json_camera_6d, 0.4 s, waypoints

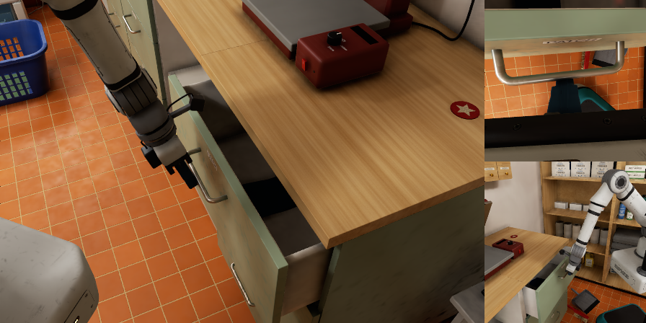R -102 38 879, 37 70 61, 40 47 -79, 0. Camera 818, 0 -69 -72
{"arm": {"position": [-0.102, 0.038, 0.879], "rotation": [0.838, -0.536, 0.104, 0.399, 0.472, -0.786], "gripper": 0.000}}

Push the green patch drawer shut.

{"arm": {"position": [-0.036, 0.016, 0.900], "rotation": [0.791, -0.611, 0.035, 0.399, 0.471, -0.787], "gripper": 0.000}}
